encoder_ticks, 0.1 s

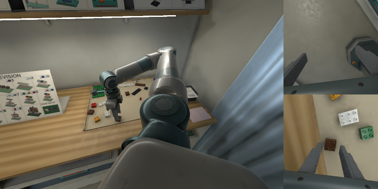R joints 84 88 -94 141 -98 84 -142, 341 -416 55, 0 0 -100, 27 -96 0, 46. L joints 142 63 -111 91 114 -115 29, 495 489 424, 0 0 -100, 0 -100 0, 128. Torso joints 626. Base. Head -72 41. Camera 79 -80 579, 23 -72 -66, -95 -30 0
3002,3051,982,3657,936,3004,433,46,3665,2765,782,3081,3343,737,2376,128,626,0,0,2048,1224,2518

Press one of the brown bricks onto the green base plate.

2984,3045,969,3653,911,2986,437,46,3665,2764,782,3080,3343,737,2376,128,626,0,0,2048,1224,2518
